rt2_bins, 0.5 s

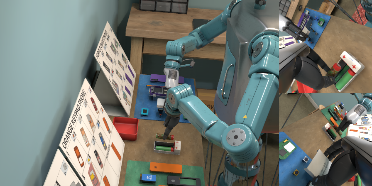R 329 -88 70, 14 -1 -99, 5 100 0, 53, tips 15 12 124, 21 81 125, 4 81 125. L 345 145 63, 27 11 -96, 12 98 14, 6, tips 15 -30 125, 16 -59 125, 7 -45 66. Base. Camera 478 1565 961, -2 -89 -46, -100 -2 6

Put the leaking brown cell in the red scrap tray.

0 119 100 128 128 128 128 152 127 128 127 128 128 128 128 128 128 138 122 132 124 129 61 255 128 128 128 128 129 128 128 128 128 128 128 128
